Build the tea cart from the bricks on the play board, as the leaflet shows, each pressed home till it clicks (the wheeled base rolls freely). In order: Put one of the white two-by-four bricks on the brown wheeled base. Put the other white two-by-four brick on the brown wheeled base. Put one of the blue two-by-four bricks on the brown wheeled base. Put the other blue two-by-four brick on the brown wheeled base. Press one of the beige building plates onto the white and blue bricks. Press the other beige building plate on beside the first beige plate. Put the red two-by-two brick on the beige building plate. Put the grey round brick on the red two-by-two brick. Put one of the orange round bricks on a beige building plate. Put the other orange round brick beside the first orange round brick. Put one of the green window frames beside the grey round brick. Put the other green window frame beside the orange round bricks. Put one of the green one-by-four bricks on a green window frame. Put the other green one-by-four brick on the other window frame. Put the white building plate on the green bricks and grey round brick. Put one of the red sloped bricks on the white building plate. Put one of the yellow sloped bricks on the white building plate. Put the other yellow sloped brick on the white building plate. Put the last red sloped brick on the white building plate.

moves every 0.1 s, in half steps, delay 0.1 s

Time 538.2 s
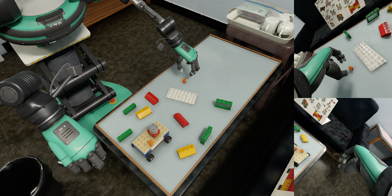C549 R460609304500600501577500437009t515535624i523559626m506559625r490540566l479539560e357580311 L534655424500600500413500549029t515475624i524432625m506431625r490460566l478461560e467593507

hold
R500500500
L500506500
L498526501
L498542501
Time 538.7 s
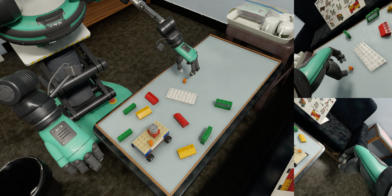C549 R459609304500600500577500436009t515535624i523559626m506559625r490540566l479539560e357580311 L534656424500600500413500549029t515475624i524432625m506431625r490460566l478461560e467594507

L498542501
L498536501
L497526499
L499516498
L498508501
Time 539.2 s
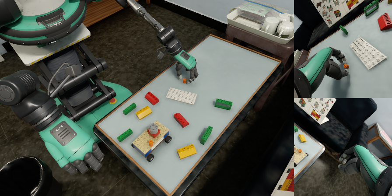C549 R459609304500600500577500436009t515535624i523559626m506559625r490540566l479539560e357580311 L534666424500600500413500549029t515475624i524432625m506431625r490460566l478461560e466597505

hold
hold
Lt500496500i500503500m500504500
Lt500495500i500504500m500505500
Li500505500m500505500
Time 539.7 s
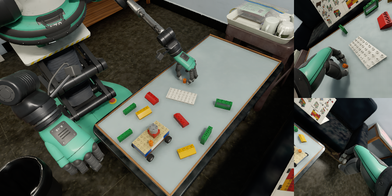C549 R459609304500600500577500436009t515535624i523559626m506559625r490540566l479539560e357580311 L534667424500600500413500549026t515474624i524433625m506433625r490460566l478461560e465597504

Lt500496500i500505500m500505500
Lt500496500i500505500m500505500
Lt500496500i500505500m500505500
Lt500496500i500505500m500505500
Lt500496500i500505500m500505500
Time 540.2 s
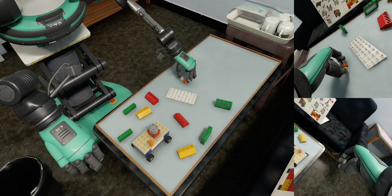C549 R459609304500600500577500436009t515535624i523559626m506559625r490540566l479539560e357580311 L533667424500600500413500549012t515467624i524441625m506441625r490460566l478461560e465597505

L500496500t500501500i500505500m500501500
L500490500t500497499i499501499m500502499
L498478501t501491498i499502499m500503498r500500497l501500498
L496464499t501492498i499500499m500502499
L496460499i499502499m500503499r500500497l501500497
